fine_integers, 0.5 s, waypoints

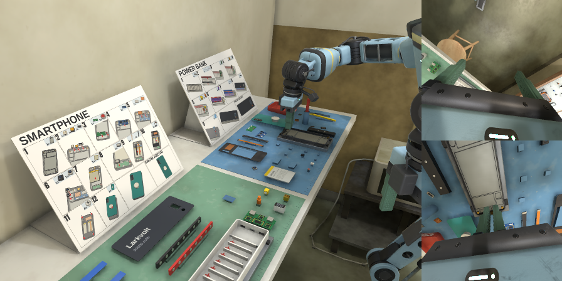R 439 -339 876, 0 0 -100, 36 93 0, 8. L 290 389 1041, 0 0 -100, -25 97 0, 110. Base. Camera 529 855 1418, 16 -87 -46, -98 -17 0
43937,-33939,87635,-5694,-30871,-71,811,28981,38928,104079,4032,-31126,-22,11000,0,0,0

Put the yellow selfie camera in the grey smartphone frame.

44076,-34799,85460,-5670,-30886,-51,567,28998,38919,104084,4033,-31124,-27,11000,-3,-9,0
